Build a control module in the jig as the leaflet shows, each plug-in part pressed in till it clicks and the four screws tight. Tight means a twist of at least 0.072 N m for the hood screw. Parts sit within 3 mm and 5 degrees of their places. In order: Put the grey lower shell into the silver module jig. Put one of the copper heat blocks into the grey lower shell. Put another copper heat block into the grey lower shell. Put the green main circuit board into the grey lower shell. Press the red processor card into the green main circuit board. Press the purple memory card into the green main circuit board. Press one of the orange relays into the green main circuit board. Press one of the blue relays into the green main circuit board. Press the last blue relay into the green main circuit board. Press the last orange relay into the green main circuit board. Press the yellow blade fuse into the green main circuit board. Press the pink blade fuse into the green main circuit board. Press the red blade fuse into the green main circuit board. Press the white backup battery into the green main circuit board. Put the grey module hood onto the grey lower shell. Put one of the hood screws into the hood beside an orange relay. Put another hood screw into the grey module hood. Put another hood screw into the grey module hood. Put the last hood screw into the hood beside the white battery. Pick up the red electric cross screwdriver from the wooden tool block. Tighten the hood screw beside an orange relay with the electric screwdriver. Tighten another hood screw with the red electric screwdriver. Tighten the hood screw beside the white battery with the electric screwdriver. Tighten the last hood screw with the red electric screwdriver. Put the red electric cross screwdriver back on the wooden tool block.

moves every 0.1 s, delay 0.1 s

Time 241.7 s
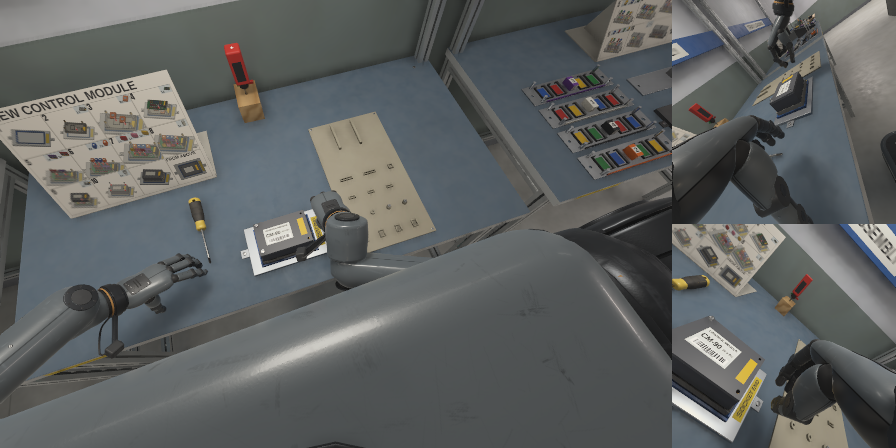C567 R497667325501599512467489594015t517531624i525563624m506562625r487540567e591608272 L409679284507599512435514425096t517516620i529391621m506390623r482390619e386576196 E480566

R548507522e530475501
R548507522e527474500
R549507522e524474500
R548507521e521476500
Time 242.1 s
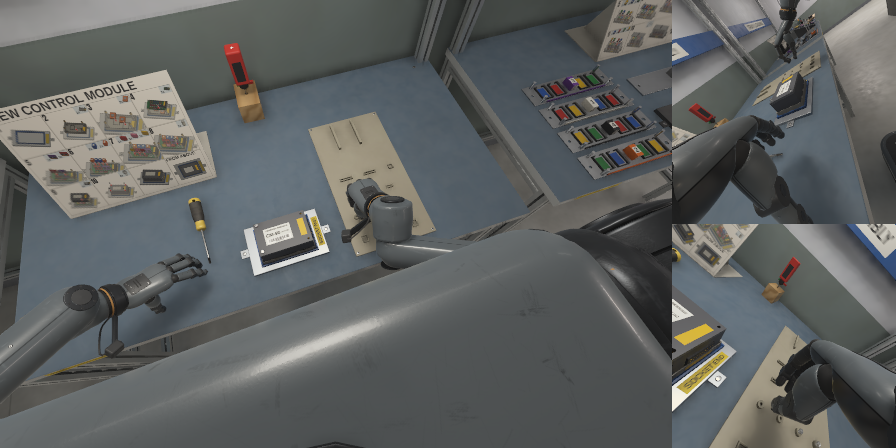C567 R515670334501599512467489594015t517531624i525563624m506562625r487540567e604597273 L409679284507599512435514425096t517516620i529391621m506390623r482390619e386576196 E480566

R545508520501500500500e517479499
R533511515
R521515510
R510519505
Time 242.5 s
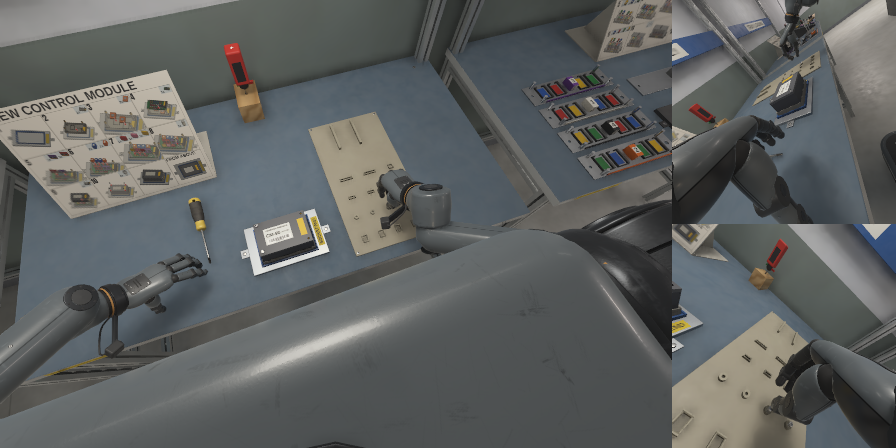C567 R536675344501599512466489594015t517531624i525563624m506562625r487540567e611588272 L409679284507599512435514425096t517516620i529391621m506390623r482390619e386576196 E480566

R504521502
R501519501
R500515501
R501508501
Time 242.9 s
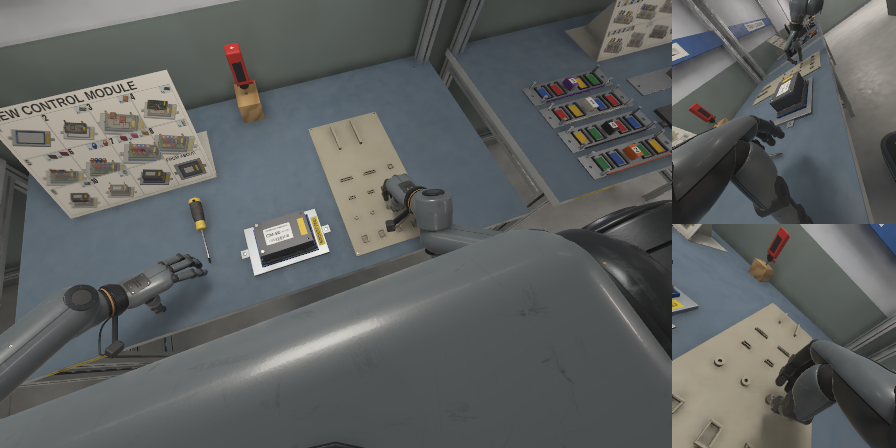C567 R540683346501599512466489594015t517531624i525563624m506562625r487540567e609592271 L409679284507599512435514425096t517516620i529391621m506390623r482390619e386576196 E480566

hold
R500500500
hold
R499501500
R498504499
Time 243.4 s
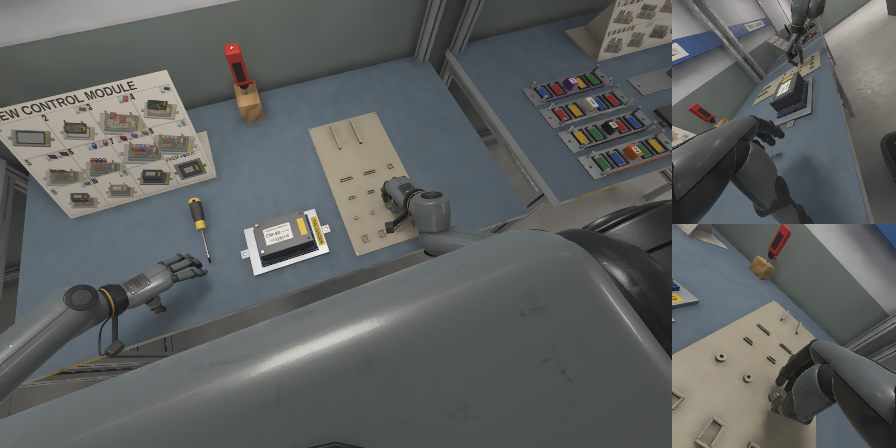C567 R540685346501599512467488594015t517531624i525563624m506562625r487540567e607594270 L409679284507599512435514425096t517516620i529391621m506390623r482390619e386576196 E480566

R498507499499500500500
R499508499
R500507499
R500505499
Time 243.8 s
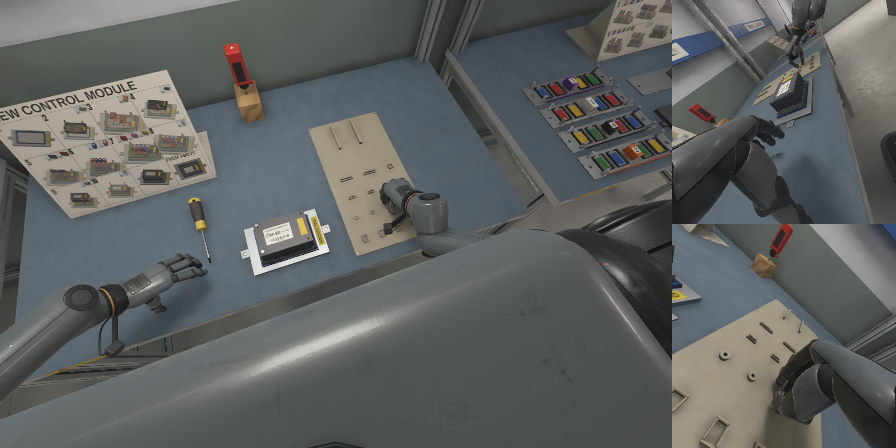C567 R539688346501599512467489594015t517531624i525563624m506562625r487540567e606595270 L409679284507599512435514425096t517516620i529391621m506390623r482390619e386576196 E480566

hold
Rt500500499
hold
Rt501499500
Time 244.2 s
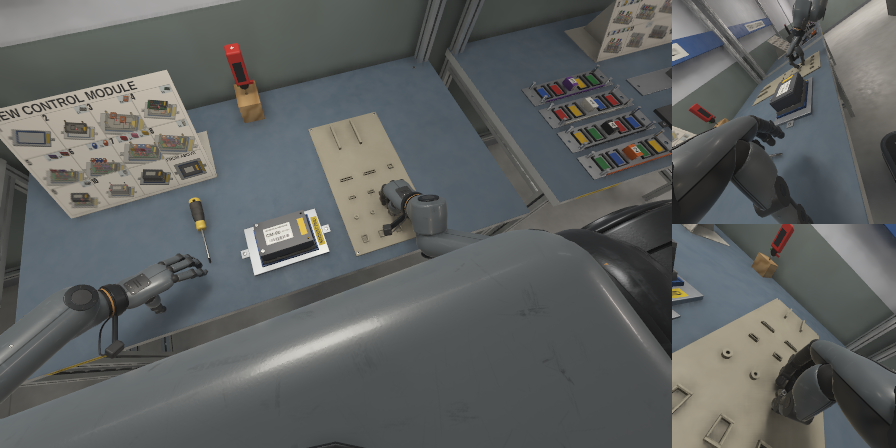C567 R539689346501599512467489594014t516532624i525563624m506562625r487540567e606596270 L409679284507599512435514425096t517516620i529391621m506390623r482390619e386576196 E480566

R501502501
R502503502
hold
hold
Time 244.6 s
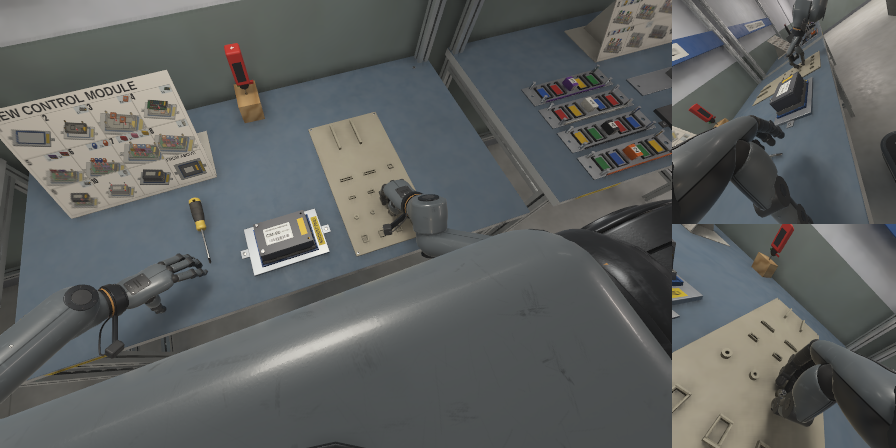C567 R539689346501599512467489594015t517531624i525563624m506562625r487540567e606596270 L409679284507599512435514425096t517516620i529391621m506390623r482390619e386576196 E480566

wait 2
R502504501501500499500
hold
R502505500t499501500
hold
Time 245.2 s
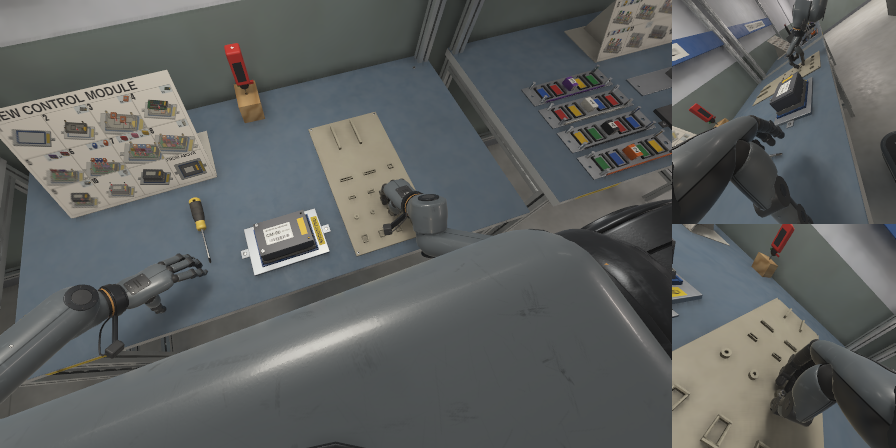C567 R539689346501599512466489594015t518530624i525563624m506562625r487540567e606596271 L409679284507599512435514425096t517516620i529391621m506390623r482390619e386576197 E480566

hold
R502505502t499500500
R502506502500500501500
hold
Rt499501500
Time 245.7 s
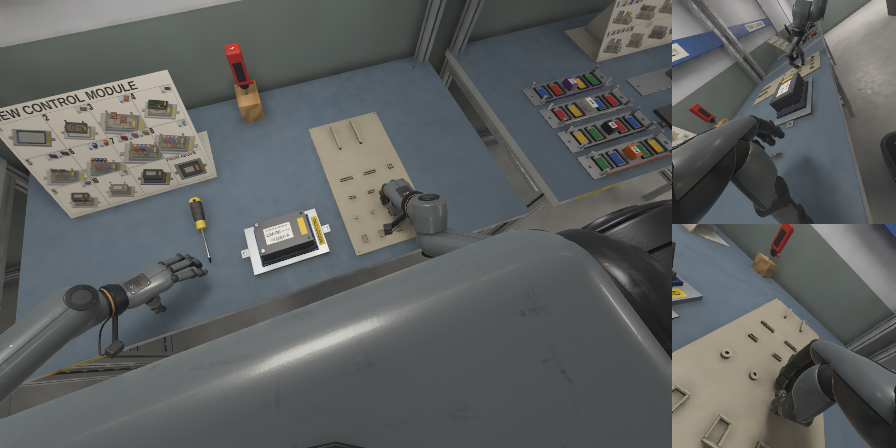C567 R539689346500599512466489594015t517531624i525563624m506562625r487540567e606596271 L409679284507599512435514425096t517516620i529391621m506390623r482390619e386576197 E480566

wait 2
Rt500505500i500496500m500495500
hold
Ri500496500m500495500
Rt500506500i500495500m500494500
Rm500499500
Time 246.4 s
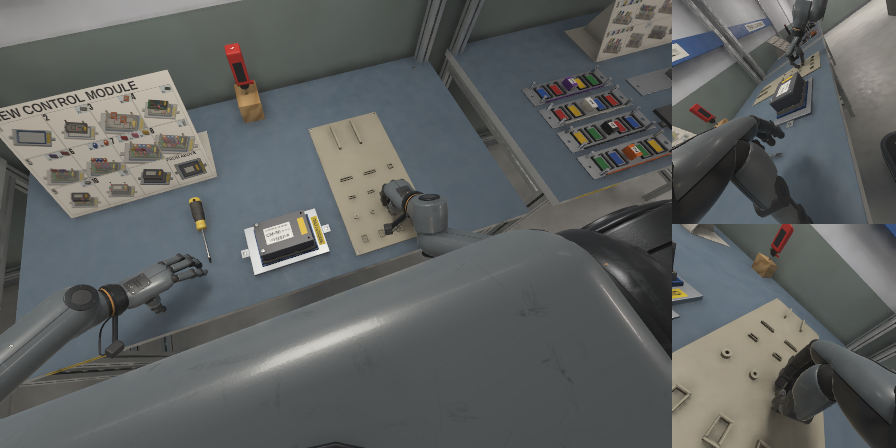C567 R539689346500599511466489594009t517533624i525559624m506558625r487540567e606596271 L409679284507599512435514425096t517516620i529391621m506390623r482390619e386576197 E480566

Rt500506500i500495500
Rt500502499m500499499
Rt501505498i500498499m500496499r500500499
Rt501506498r500500497
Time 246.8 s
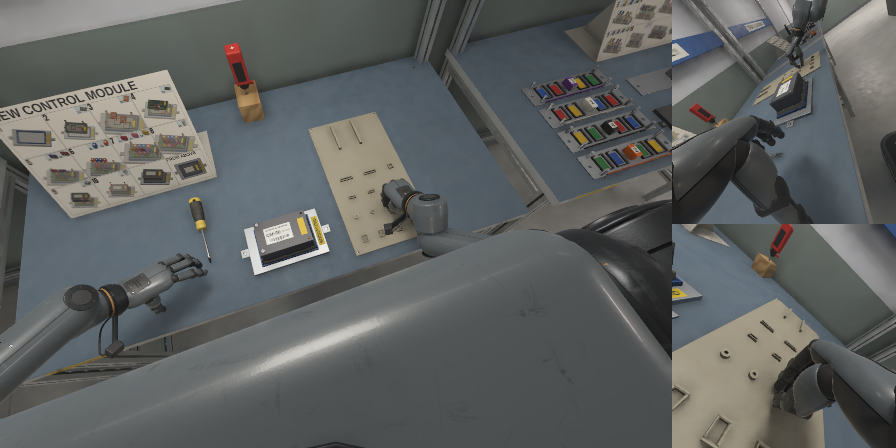C567 R539689346500599512466489594003t517536624i524555625m506557625r487540567e606596271 L409679284507599512435514425096t517516620i529391621m506390623r482390619e386576197 E480566

Ri500498499m500495499
Rr500500497
R502505500r500500497
R502503500
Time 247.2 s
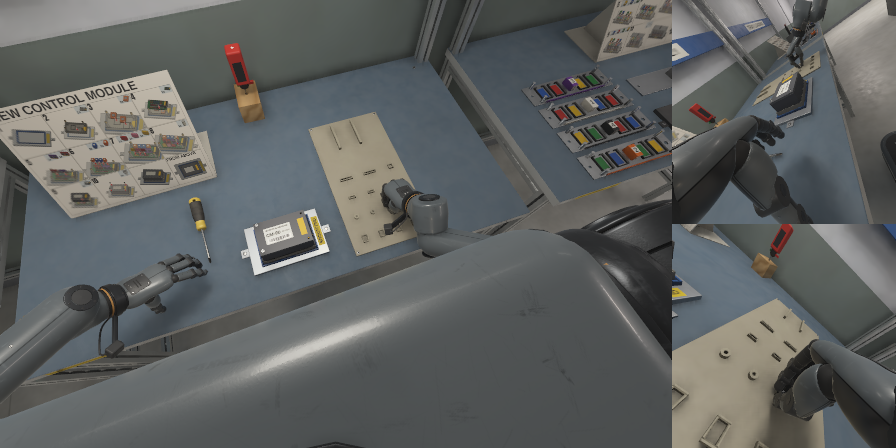C567 R539689346500599512466489593001t517537624i524554624m506555625r487540564e605596270 L409679284507599512435514425096t517516620i529391621m506390623r482390619e386576197 E480566

R502500501
R502496501r500501498
R501488500e507491505
R500479499t500504499m500498499r500501499
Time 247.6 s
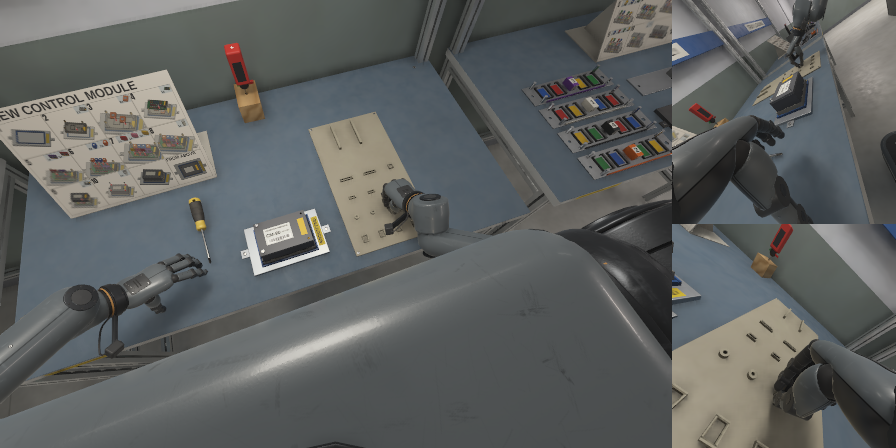C567 R540688346500599512467489594000t517538623i524554624m506554625r487540561e606595270 L409679284507599512435514425096t517516620i529391621m506390623r482390619e386576196 E480566

R492474498t499503499m500499499
R477475495t500503499i500499500m500498499r500500501
R463479493
R455485491500500499500e485515510
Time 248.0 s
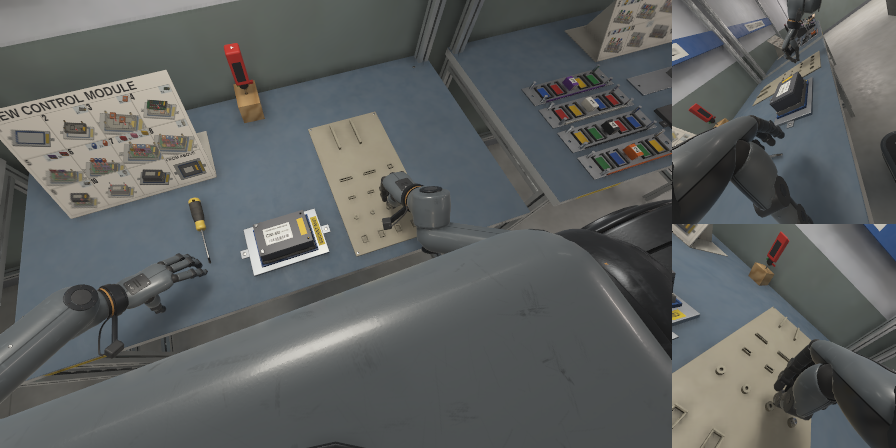C567 R535678345500599512467489594000t517538623i524555625m506554625r487541560e609591272 L409679284507599512435514425096t517516620i529391621m506390623r482390619e385576196 E480566

R450487491e479520511
R448487490e474523510
R448488489t500504499i500497499m500497499e470523508
R447489488t500505499e466523508
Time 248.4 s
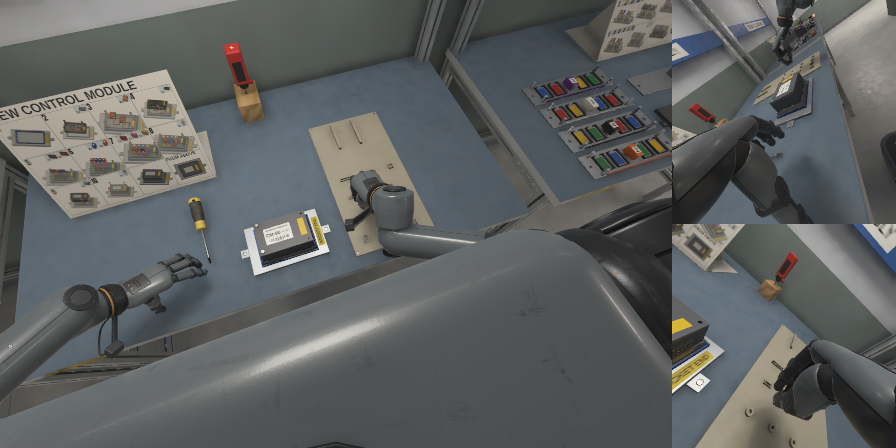C567 R517672341501599512467489594000t517538623i524555625m506554625r487541561e600599276 L409679284507599512435514425096t517516620i529391621m506390623r482390619e386576196 E480566

R447489489r500500499e464522508
R448488489e462520508
R452490490e463517508
R460495492e467513506
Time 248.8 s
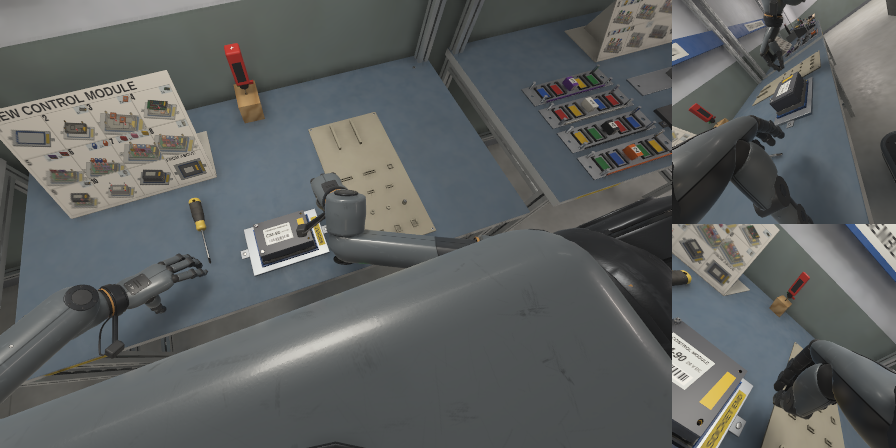C567 R494667336501599512467489594000t517538624i524554625m506554625r487541560e584609280 L409679284507599512435514425096t517516620i529391621m506390623r482390619e386576196 E480566

R471503495e475509503
R484512497e485505501
R494516498
R499514499
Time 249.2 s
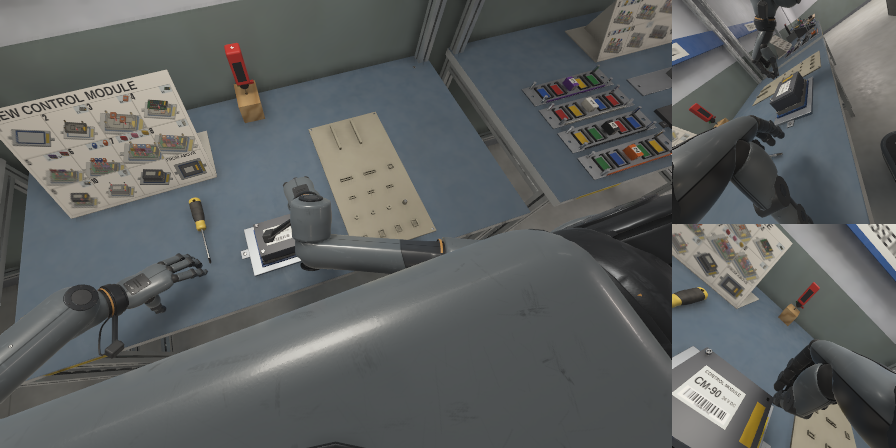C567 R478668333501599512467489594000t517539624i524554625m506554625r487541560e573613281 L409679284507599512435514425096t517516620i529391621m506390623r482390619e386576196 E480566

R500510500
R500505500
hold
hold
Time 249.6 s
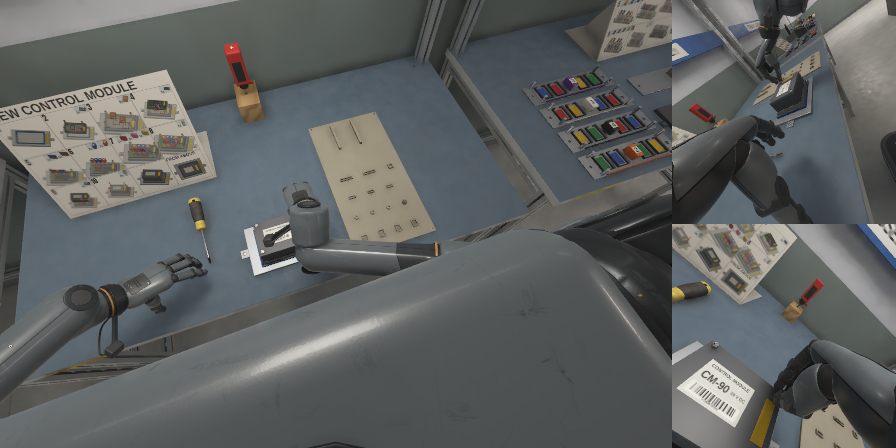C567 R477672332501599512466489594000t517539624i524554625m506554625r487541560e571614281 L409679284507599512435514425096t517516620i529391621m506390623r482390619e386576196 E480566

hold
R501499501
R502498501
hold
